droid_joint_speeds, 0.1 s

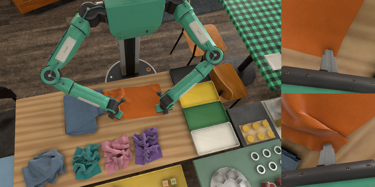R joints 69 45 -101 99 -110 67 -75, 537 -239 14, 0 0 -100, 71 70 0, 0. L joints 75 23 -109 85 -103 64 -113, 582 86 14, 0 -1 -100, 0 100 -1, 0. Torso joints 725. Base. Camera 953 -208 1293, -39 13 -91, 25 97 3

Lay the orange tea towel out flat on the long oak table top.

[0.00, 0.00, 0.00, 0.00, 0.00, 0.00, 0.00, 1.00, 0.01, 0.10, -0.02, 0.09, -0.02, -0.02, 0.00, 1.00, 0.000, 0.000, 0.000, 0.00]
